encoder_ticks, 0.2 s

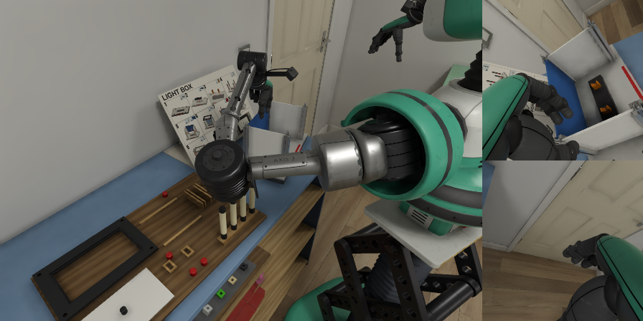R joints -1 116 23 116 100 -64 38, 446 -306 1251, 0 0 -100, 100 0 0, 96, tips 15 -12 123, 21 106 124, 4 106 125, -13 107 122, -28 104 102. L joints 64 64 -48 114 85 -71 -1, 468 189 1135, 3 0 -100, -70 71 -3, 27, tips 15 -26 124, 24 -68 126, 6 -68 126, -10 -40 66, -21 -39 60. Torso joints 348. Base. Camera -214 637 1554, 70 -38 -60, -48 -88 -1
2035,3369,2307,3369,3188,1322,2475,96,15,-12,123,21,106,124,4,106,125,-13,107,122,-28,104,102,2777,2777,1502,3350,3014,1237,2038,27,15,-26,124,24,-68,126,6,-68,126,-10,-40,66,-21,-39,60,348,0,0,2048

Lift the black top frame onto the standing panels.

2035,3369,2307,3368,3188,1322,2474,96,15,-12,123,21,106,124,4,106,125,-13,107,122,-28,104,102,2760,2852,1532,3375,3050,1241,2044,34,15,-22,124,24,-72,126,6,-72,126,-10,-40,66,-21,-40,59,348,0,0,2048
